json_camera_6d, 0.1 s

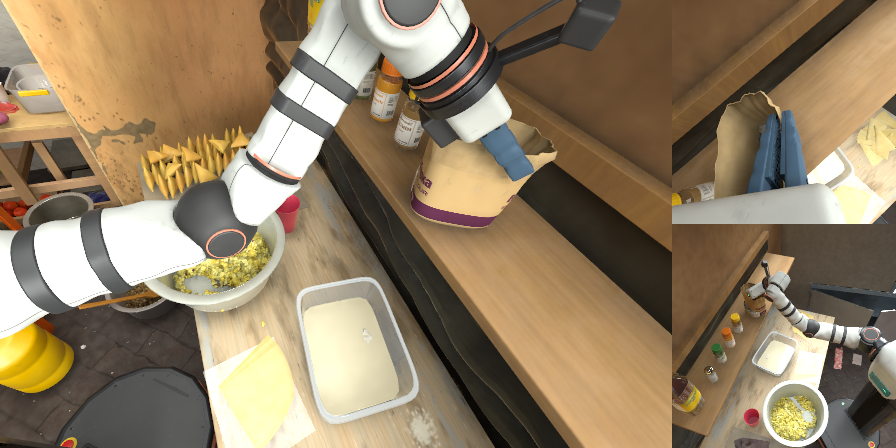R 190 -63 321, 71 49 50, -7 76 -65, 5. Camera 775, 12 -64 -76
{"arm": {"position": [0.190, -0.063, 0.321], "rotation": [0.696, -0.426, -0.578, -0.071, 0.761, -0.645], "gripper": 0.005}}

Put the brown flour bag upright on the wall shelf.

{"arm": {"position": [0.190, -0.063, 0.321], "rotation": [0.696, -0.425, -0.578, -0.070, 0.761, -0.644], "gripper": 0.000}}
